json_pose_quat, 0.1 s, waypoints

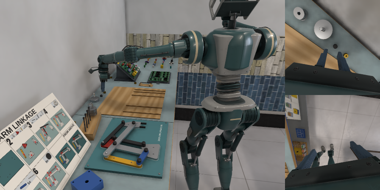R 537 -265 241, 0 0 -100, 0 -100 0, 110. L 337 716 60, -2 11 -99, 100 9 -1, 32. Base. Camera -1077 673 652, 90 -15 -42, -17 -99 -1
{"right": {"position": [0.537, -0.265, 0.241], "rotation": [0.000, -1.000, 0.000, 0.000], "gripper": 0.110}, "left": {"position": [0.337, 0.716, 0.060], "rotation": [0.045, -0.673, -0.737, -0.032], "gripper": 0.032}, "base": [0.000, 0.000, 0.000]}

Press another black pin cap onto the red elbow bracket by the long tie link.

{"right": {"position": [0.537, -0.266, 0.240]}, "left": {"position": [0.341, 0.731, 0.037], "rotation": [0.040, -0.642, -0.765, -0.025]}}
